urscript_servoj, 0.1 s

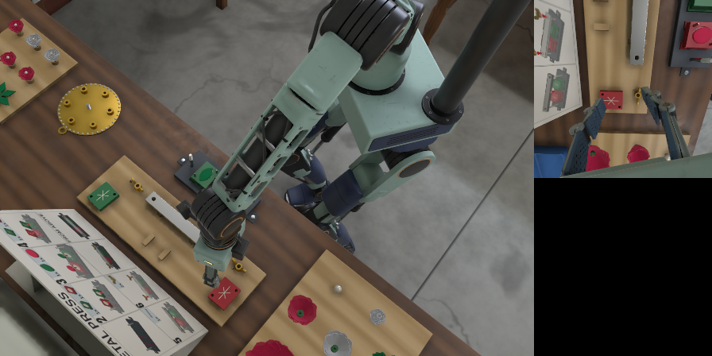R joints -47 43 -16 98 16 42 63, 450 303 853, -1 0 -100, -64 -77 1, 69. Torso joints 355. Base. Camera 517 616 1909, -18 -40 -90, -96 29 6
servoj([-0.8277, 0.7457, -0.2750, 1.7033, 0.2782, 0.7375, 1.1046])
rq_move(128)
set_torso([0.355])
set_base([0.000, 0.000, 0.0000])

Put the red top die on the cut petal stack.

servoj([-0.9020, 0.8318, -0.3185, 1.6143, 0.3396, 0.7506, 1.3310])
